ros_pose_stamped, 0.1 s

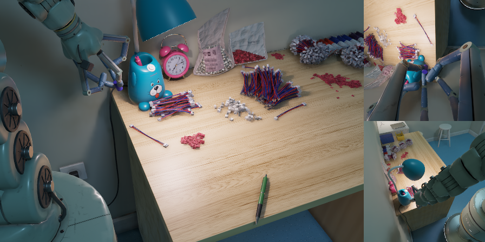R 425 -248 121, 16 -44 -89, 86 51 -10, 11, tips 0 -9 192, 15 -5 133, 8 11 194, -7 10 194, -15 -5 133. Camera -365 -125 634, 72 -27 -63, -36 -93 0
pose: {position: {x: 0.4246, y: -0.2480, z: 0.1205}, orientation: {x: 0.471, y: 0.849, z: -0.157, w: 0.179}}
gripper: {position: 0.0107}
thumb: {thumb_x: 0.0000, thumb_y: -0.0086, thumb_z: 0.1924}
index: {index_x: 0.0151, index_y: -0.0049, index_z: 0.1334}
middle: {middle_x: 0.0080, middle_y: 0.0110, middle_z: 0.1942}
ring: {ring_x: -0.0073, ring_y: 0.0101, ring_z: 0.1941}
little: {little_x: -0.0151, little_y: -0.0049, little_z: 0.1334}

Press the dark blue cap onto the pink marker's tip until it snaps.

pose: {position: {x: 0.4577, y: -0.2647, z: 0.1536}, orientation: {x: 0.495, y: 0.823, z: -0.163, w: 0.226}}
gripper: {position: 0.0000}
thumb: {thumb_x: 0.0000, thumb_y: 0.0129, thumb_z: 0.1824}
index: {index_x: 0.0154, index_y: -0.0054, index_z: 0.1329}
middle: {middle_x: -0.0026, middle_y: -0.0038, middle_z: 0.1871}
ring: {ring_x: 0.0029, ring_y: -0.0042, ring_z: 0.1871}
little: {little_x: -0.0154, little_y: -0.0054, little_z: 0.1329}
